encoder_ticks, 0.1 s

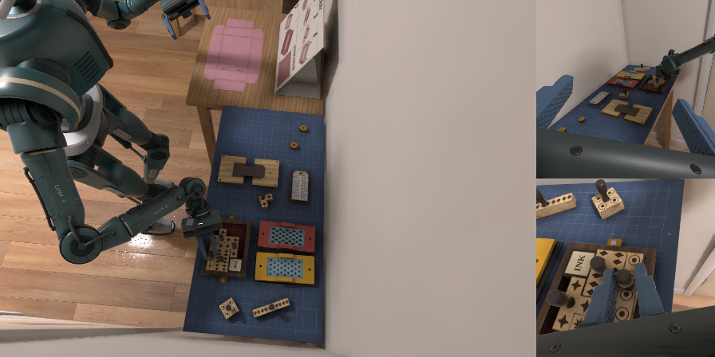R joints 18 58 -45 105 6 -101 -64, 397 -484 51, 17 -77 -62, -98 -20 -2, 21. L joints 0 35 13 131 -72 64 -63, 374 154 332, 34 -94 -7, -89 -29 -34, 110. Torso joints 445. Base. Camera 503 -697 1016, 8 42 -90, 99 -9 5
2250,2703,1536,3237,2120,904,1323,21,2045,2452,2191,3536,1223,2778,1331,110,445,0,0,2048

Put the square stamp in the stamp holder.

2251,2703,1537,3238,2120,904,1323,29,2045,2452,2191,3536,1223,2778,1331,110,445,0,0,2048
